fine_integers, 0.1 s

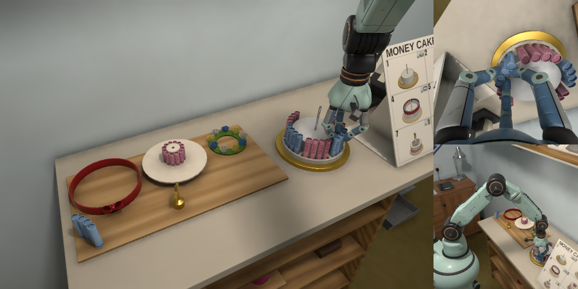R 334 -383 78, -2 -2 -100, 99 13 -2, 16, tips 0 -18 146, 13 8 146, -13 9 146. Base. Camera 70 250 552, 59 -50 -63, -66 -75 -3
33418,-38317,7821,20677,23585,-447,1588,0,-1753,14620,1259,831,14566,-1260,852,14573,0,0,0

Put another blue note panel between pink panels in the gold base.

33423,-38326,7838,20675,23589,-452,1408,0,-1653,14620,1235,691,14538,-1249,747,14555,-3,-1,0
